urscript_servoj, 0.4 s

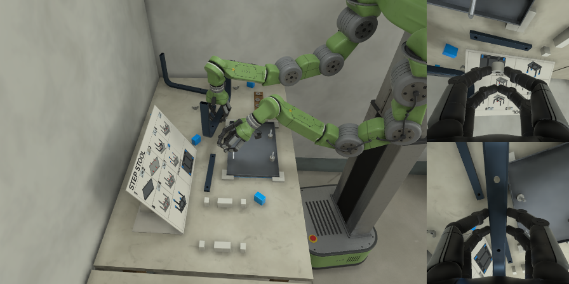R joints -5 30 39 40 127 139 -23, 633 -145 980, 0 0 -100, -91 42 0, 25, tips 18 -20 146, 18 21 147, -18 21 146, -18 -21 146. L joints -23 -10 50 75 6 -85 -41, 633 51 995, 73 3 -68, -4 100 0, 16, tips 18 16 146, 18 -17 146, -18 -6 143, -18 6 143. Torso joints 757. Base. Camera 714 900 1874, -4 -70 -71, -100 9 -4
servoj([-0.0937, 0.5176, 0.6835, 0.6938, 2.2118, 2.4287, -0.4051]) # right
rq_move(204) # right
set_thumb([0.018, -0.020, 0.146]) # right
set_index([0.018, 0.021, 0.147]) # right
set_middle([-0.018, 0.021, 0.146]) # right
set_ring([-0.018, -0.021, 0.146]) # right
servoj([-0.3974, -0.1713, 0.8641, 1.3151, 0.0990, -1.4844, -0.7236]) # left
rq_move(222) # left
set_thumb([0.018, 0.016, 0.146]) # left
set_index([0.018, -0.017, 0.146]) # left
set_middle([-0.018, -0.006, 0.143]) # left
set_ring([-0.018, 0.006, 0.143]) # left
set_torso([0.757])
set_base([0.000, 0.000, 0.0000])

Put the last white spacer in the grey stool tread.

servoj([-0.0941, 0.5149, 0.6906, 0.6932, 2.2063, 2.4352, -0.4097]) # right
rq_move(234) # right
set_thumb([0.018, 0.007, 0.133]) # right
set_index([0.018, -0.018, 0.124]) # right
set_middle([-0.018, -0.017, 0.124]) # right
set_ring([-0.018, 0.016, 0.125]) # right
servoj([-0.4088, -0.1950, 0.8612, 1.3321, 0.1030, -1.4684, -0.7400]) # left
rq_move(252) # left
set_thumb([0.018, 0.006, 0.142]) # left
set_index([0.018, -0.001, 0.140]) # left
set_middle([-0.018, -0.001, 0.140]) # left
set_ring([-0.018, 0.001, 0.141]) # left
